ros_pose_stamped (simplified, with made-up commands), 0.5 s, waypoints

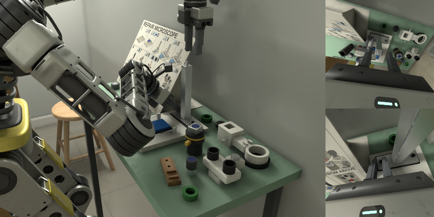R 475 -45 44, 72 3 -70, 6 -100 3, 15. L 505 -91 251, 0 0 -100, 8 -100 0, 40. Base. Camera 78 -847 484, 36 82 -44, 92 -40 -1
right_pose: {position: {x: 0.4750, y: -0.0450, z: 0.0440}, orientation: {x: 0.920, y: 0.035, z: 0.389, w: 0.000}}
right_gripper: {position: 0.0151}
left_pose: {position: {x: 0.5054, y: -0.0913, z: 0.2505}, orientation: {x: -0.999, y: -0.042, z: 0.001, w: 0.000}}
left_gripper: {position: 0.0399}
base: {forward: 0.0000, left: 0.0000, turn_left: 0.000}

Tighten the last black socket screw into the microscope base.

right_pose: {position: {x: 0.4728, y: -0.0555, z: 0.0452}, orientation: {x: 0.921, y: 0.038, z: 0.388, w: -0.007}}
right_gripper: {position: 0.0137}
left_pose: {position: {x: 0.5053, y: -0.0907, z: 0.2507}, orientation: {x: -0.999, y: -0.042, z: 0.001, w: 0.000}}
base: {forward: -0.0001, left: 0.0002, turn_left: 0.001}
